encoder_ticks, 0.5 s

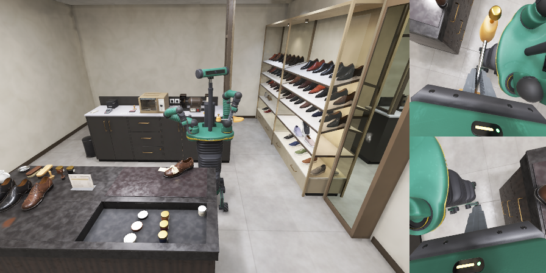R joints 93 71 127 120 -38 96 -46, 311 -231 1184, 0 34 -94, 100 0 0, 0. L joints 19 -15 5 97 18 101 -101, 313 179 1323, 0 -30 -95, -100 0 0, 13. Torso joints 687. Base. Camera 2246 -123 2045, -90 3 -43, 3 100 0
3103,2860,3491,3413,1615,3139,1519,0,2267,1882,2105,3150,2258,3201,897,13,687,0,0,2048

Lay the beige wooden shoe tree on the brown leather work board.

3105,2863,3490,3412,1613,3141,1515,0,2265,1881,2110,3148,2257,3202,904,1,687,20,-66,2045
